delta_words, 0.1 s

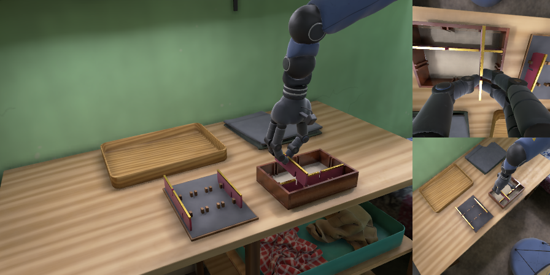R 194 477 876, -9 99 6, -92 -6 -38, 0, tips 0 -12 176, 15 9 178, -15 9 178. Camera 579, -3 43 90, 100 6 0

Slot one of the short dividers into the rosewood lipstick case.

R down 8 near 1 tipaway 0t500518491i500485493m500487494
